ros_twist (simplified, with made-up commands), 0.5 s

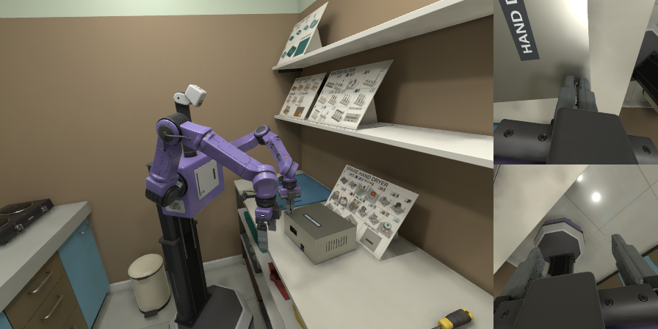R 500 -250 214, 0 0 -100, -1 -100 0, 94. L 514 74 137, 0 0 -100, -91 -42 0, 8. Base. Camera 702 -876 682, -36 88 -30, 93 36 -8

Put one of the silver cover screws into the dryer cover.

right_twist: {linear: {x: 0.000, y: 0.000, z: 0.000}, angular: {x: 0.00, y: 0.00, z: 0.00}}
right_gripper: {position: 0.094}
left_twist: {linear: {x: 0.000, y: 0.000, z: 0.000}, angular: {x: -0.01, y: 0.01, z: -1.97}}
left_gripper: {position: 0.000}
cmd_vel: {linear: {x: 0.000, y: 0.000}, angular: {z: 0.000}}
